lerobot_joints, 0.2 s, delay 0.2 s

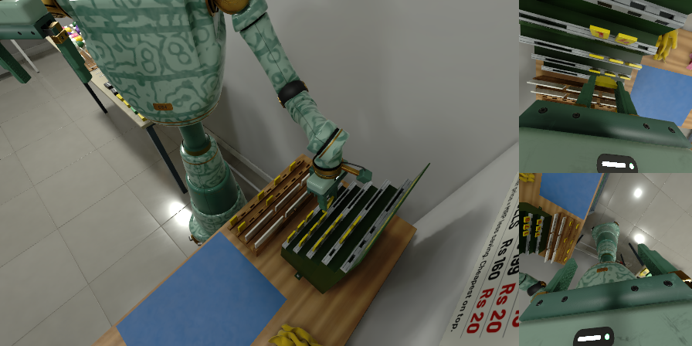R joints 122 25 -93 106 -96 112 -136, 342 -65 715, 0 0 -100, 0 -100 0, 110. L joints 12 30 12 95 64 -126 81, 407 497 370, 16 18 -97, 74 -67 0, 35. Torso joints 711. Base. Camera 728 337 959, -57 -4 -82, -3 100 -3
{"right_j1.pos": 122.0, "right_j2.pos": 24.5, "right_j3.pos": -93.2, "right_j4.pos": 106.0, "right_j5.pos": -96.0, "right_j6.pos": 112.2, "right_j7.pos": -135.5, "right_grip.pos": 100, "left_j1.pos": 11.7, "left_j2.pos": 30.3, "left_j3.pos": 12.2, "left_j4.pos": 94.9, "left_j5.pos": 63.9, "left_j6.pos": -126.1, "left_j7.pos": 81.3, "left_grip.pos": 32, "t1.pos": 711.5, "forward.pos": 0.0, "left.pos": 0.0, "turn_left.pos": 0.0}

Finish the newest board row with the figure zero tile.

{"right_j1.pos": 122.0, "right_j2.pos": 24.5, "right_j3.pos": -93.2, "right_j4.pos": 106.0, "right_j5.pos": -95.9, "right_j6.pos": 112.2, "right_j7.pos": -135.5, "right_grip.pos": 100, "left_j1.pos": 31.4, "left_j2.pos": 30.1, "left_j3.pos": 1.1, "left_j4.pos": 70.6, "left_j5.pos": 54.8, "left_j6.pos": -114.0, "left_j7.pos": 73.2, "left_grip.pos": 0, "t1.pos": 711.5, "forward.pos": 0.1, "left.pos": 0.0, "turn_left.pos": 0.0}
